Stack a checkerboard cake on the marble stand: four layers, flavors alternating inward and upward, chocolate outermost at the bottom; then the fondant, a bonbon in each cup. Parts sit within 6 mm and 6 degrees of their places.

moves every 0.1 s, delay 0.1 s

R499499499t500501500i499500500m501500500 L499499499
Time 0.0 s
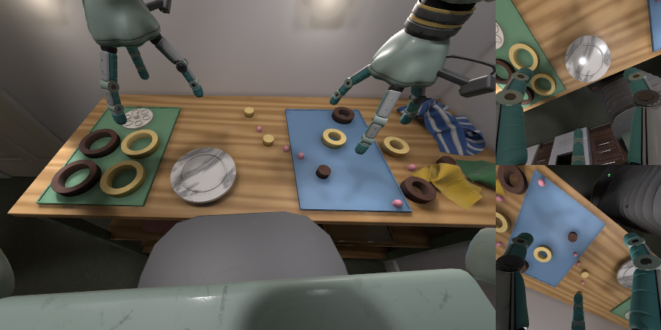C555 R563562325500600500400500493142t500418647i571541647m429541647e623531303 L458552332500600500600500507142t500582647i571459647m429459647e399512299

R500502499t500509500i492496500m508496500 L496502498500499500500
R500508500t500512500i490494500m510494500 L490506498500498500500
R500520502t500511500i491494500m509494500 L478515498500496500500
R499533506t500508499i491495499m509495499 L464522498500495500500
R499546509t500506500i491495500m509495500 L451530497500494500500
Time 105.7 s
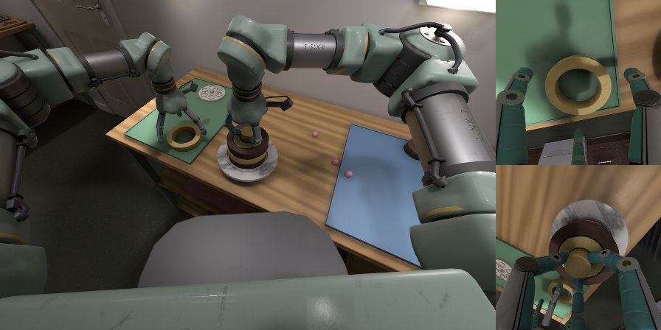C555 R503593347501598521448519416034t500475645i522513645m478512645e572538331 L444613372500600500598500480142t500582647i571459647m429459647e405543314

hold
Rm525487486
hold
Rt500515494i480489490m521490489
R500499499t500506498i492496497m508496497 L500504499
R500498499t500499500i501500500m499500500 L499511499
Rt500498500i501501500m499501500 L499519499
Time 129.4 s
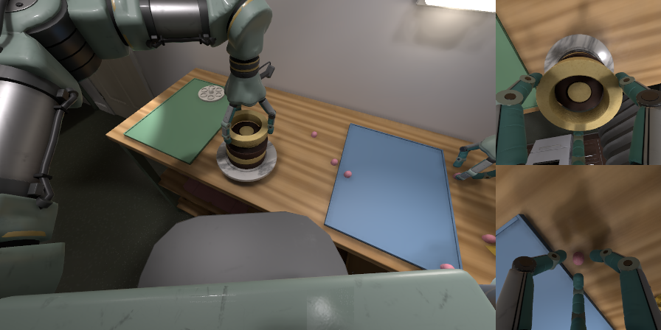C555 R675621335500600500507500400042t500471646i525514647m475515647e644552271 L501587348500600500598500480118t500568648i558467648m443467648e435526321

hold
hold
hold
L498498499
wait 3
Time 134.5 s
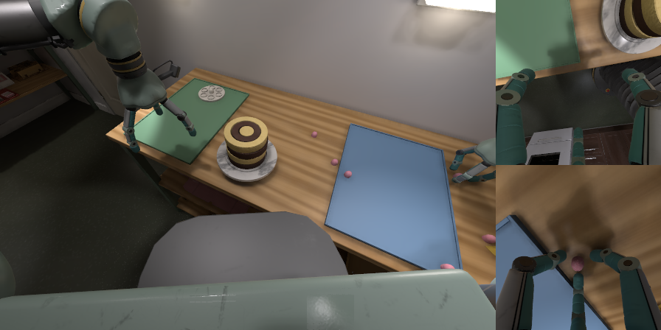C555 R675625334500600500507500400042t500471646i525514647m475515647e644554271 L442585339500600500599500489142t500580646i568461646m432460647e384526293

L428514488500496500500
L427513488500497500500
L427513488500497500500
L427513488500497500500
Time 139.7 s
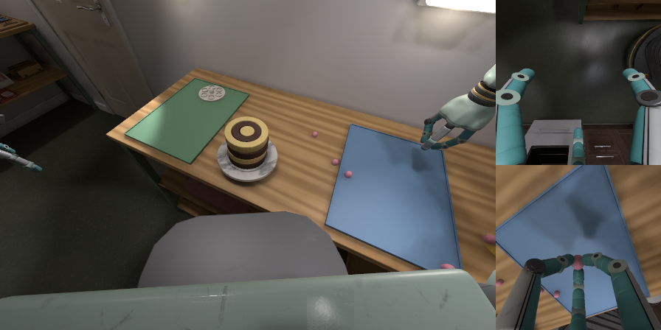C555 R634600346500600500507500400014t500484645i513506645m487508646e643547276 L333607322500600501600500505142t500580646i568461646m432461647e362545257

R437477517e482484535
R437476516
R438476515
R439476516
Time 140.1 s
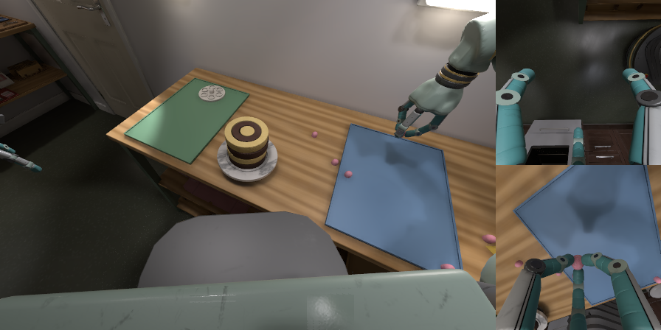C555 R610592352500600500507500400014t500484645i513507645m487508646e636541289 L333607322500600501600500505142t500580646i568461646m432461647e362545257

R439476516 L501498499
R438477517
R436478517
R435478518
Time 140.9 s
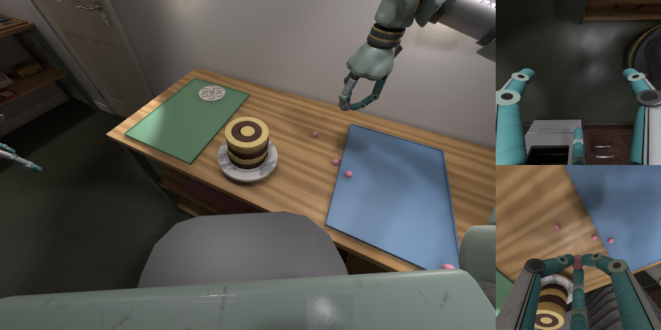C555 R568578363500600500507500400014t500484645i513507645m487508646e613531313 L333607322500600501600500505142t500580646i568461646m432461647e362545257

R468488508
R479491505
R489495503
hold
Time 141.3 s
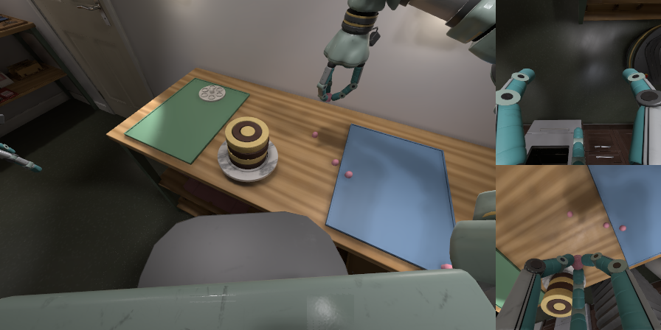C555 R557574366500600500507500400014t500484645i513507645m487508646e606529317 L334607322500600501600500505142t500580646i568461646m432461647e362545257

hold
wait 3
R502499499
R503499499
hold
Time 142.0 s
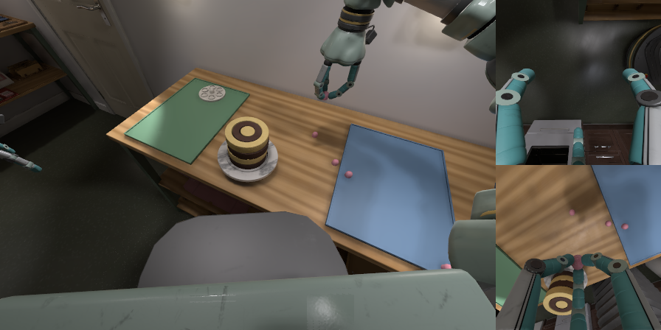C555 R556574366500600500507500400014t500484645i513507645m487508646e605529317 L333607322500600501600500505142t500580646i568461646m432461647e362545257

hold
hold
hold
B500501498
B500502491
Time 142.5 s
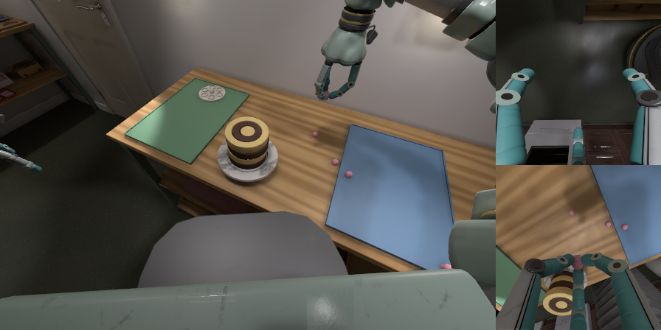C555 R557574366500600500507500400014t500484645i513507645m487508646e606529317 L333607322500600501600500505142t500580646i568461646m432461647e362545257

B500505482
B500508471
B501512461
B501514451
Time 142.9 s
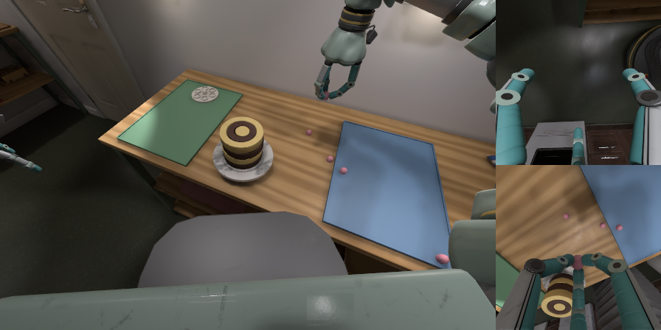C555 R557574367500600500507500400014t500484645i513507645m487508646e605529317 L333607322500600501600500505142t500580646i568461646m432461647e362545257

B501516443
B502518436
B502520429
B502522423
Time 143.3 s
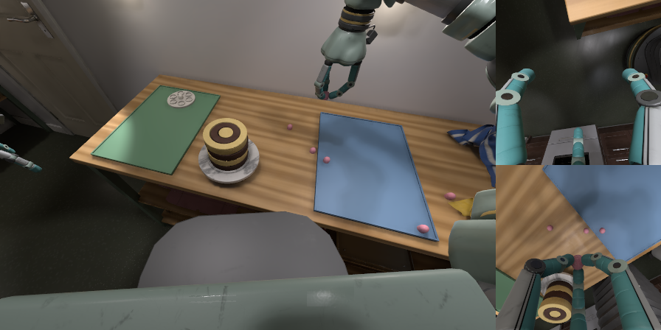C555 R557573367500600500507500400014t500484645i513507645m487508646e604529320 L333607322500600501600500505142t500580646i568461646m432461647e362545254

B502523418
R501499498 B503525415
B503525413
B503525412
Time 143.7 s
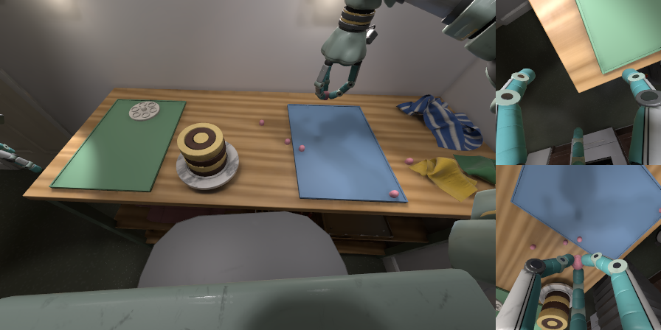C555 R557574366500600500507500400014t500484645i513507645m487508646e606529317 L333607322500600501600500505142t500580646i568461646m432461647e362545257

B503524412
B502524413
B502524416
B502523421
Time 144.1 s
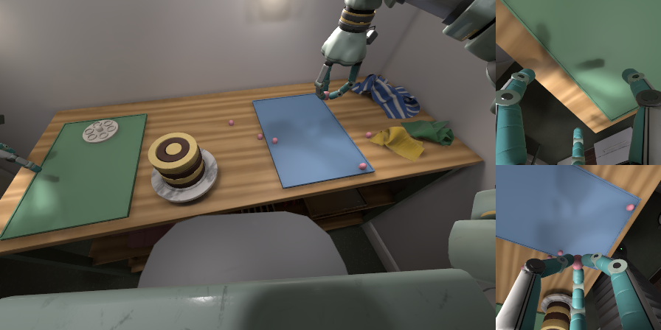C555 R557574366500600500507500400014t500484645i512507645m487508646e606529317 L334607322500600500600500505142t500580646i568461646m432461647e362544257

B502521426
B502519433
B502517440
Ri486492492m514489491 B501515448
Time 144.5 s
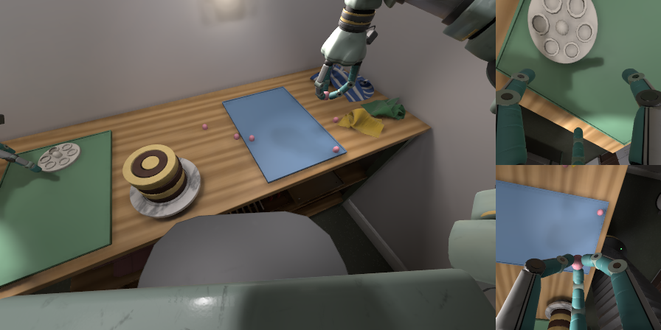C555 R557574366500600500507500400014t500484645i512507645m487508646e606529317 L334607322500600500600500505142t500580646i568461646m432461647e362545257

B501512456
B500510466
L501498498500499500500 B500507477
B500504488
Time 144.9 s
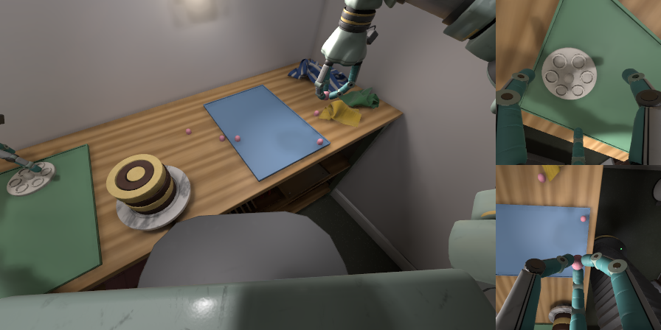C555 R557574366500600500507500400014t500484645i512507645m487507646e606529318 L334607322500600500600500505142t500580646i568461646m432461647e362544256

hold
hold
hold
hold
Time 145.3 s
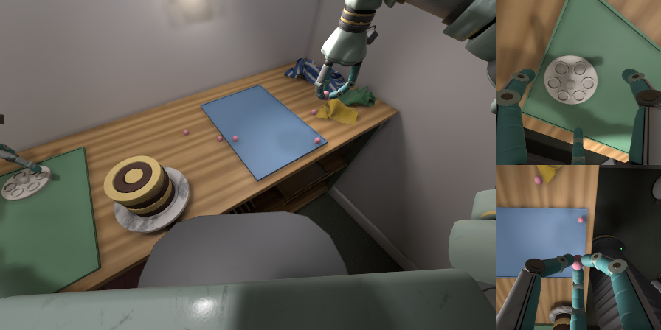C555 R557574366500600500507500400014t500484645i512507645m487507646e606529317 L334607322500600500600500506142t500580646i568461646m432461647e362544257

Ri487491492m515490491
hold
hold
hold
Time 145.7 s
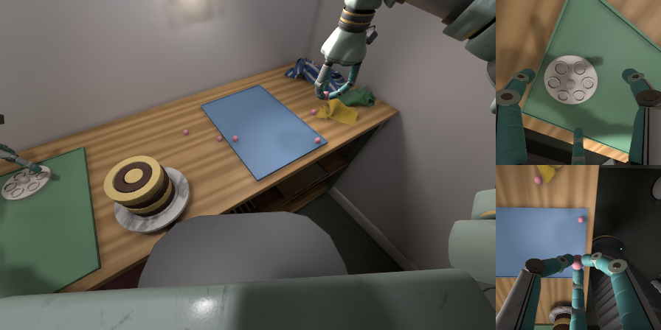C555 R557574366500600500507500400014t500484645i513507645m487507646e606529317 L333607322500600500600500506142t500580646i568461646m432461647e362545257

L501499499t500495500i496502500m503502500
L500501499t500487500i489506500m510506500
L499502500i489506500
L498502500t500491500i490506500m509505499
L498502500t500495500i490506500m509505499
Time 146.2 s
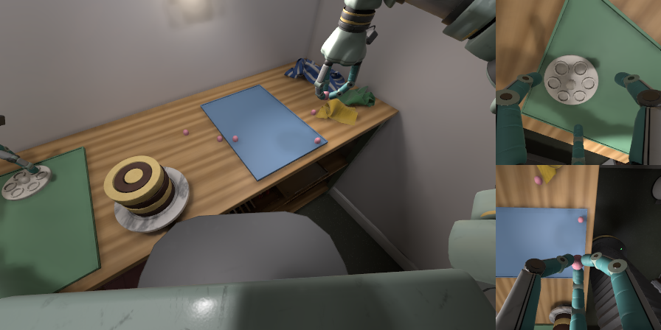C555 R557574366500600500507500400014t500484645i513507645m487507646e606529317 L333608322500600500600500506116t500566647i557467646m442467647e362545258

L498502499t500496500i489506500m510506500
L499503499t500495500i489506500m511506500
L499503499t500493500i489506500m511506500
L499503499t500492500i489506500m510506500
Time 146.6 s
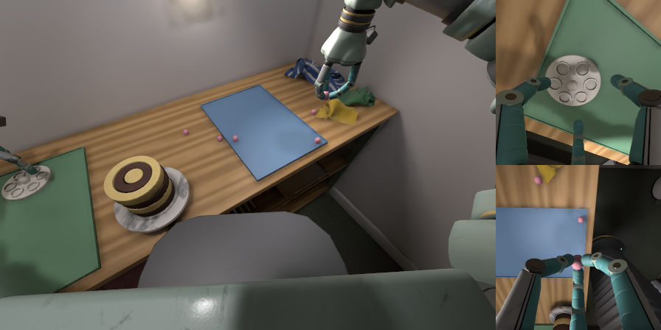C555 R557574366500600500507500400014t500484645i513507645m487507646e606529317 L332610323500600500600500506096t500561647i546473647m453473647e362545258

L499503499t500491500i490506500m510506500
L499503499t500491500i490506500m510506500
L499503500t500491500i490506500m510506500
L499503500t500490500i490506500m510506500
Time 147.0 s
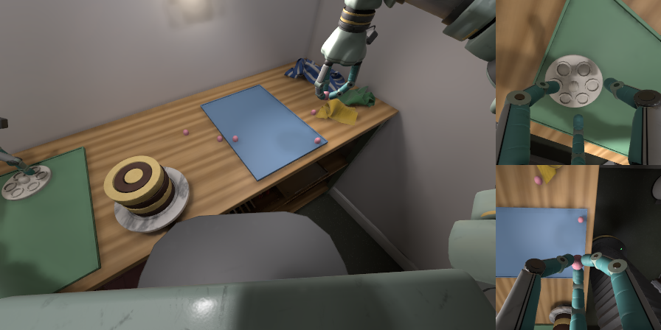C555 R557574366500600500507500400014t500484645i513507645m487507646e606529317 L331611323500600500600500506068t500549647i533481647m466480647e362546259

L499502500t500488500i490506500m510506500
L499502500t500488500i496503500m509506500
L499502499t500488500i496503500m504503500
L499502499t500488500i497502500m504502500
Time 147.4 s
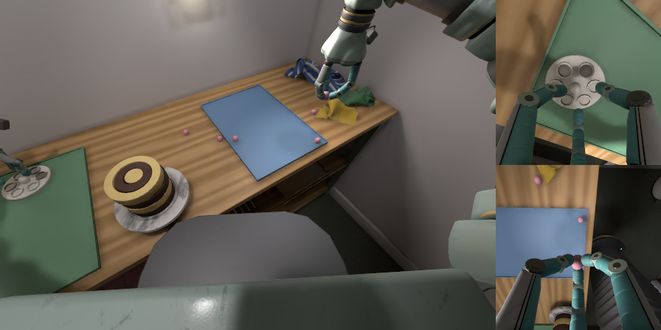C555 R557574366500600500507500400014t500484645i513507645m487507646e606529317 L330613323500600500600500506044t500535647i525486647m476487647e363546260

L499502499t500497499i494503498m505502498
L498502499t500490496i484509493m516509493
L498503499t500498500i498501500m502501500
L498503499t500490498i492504497m507504497
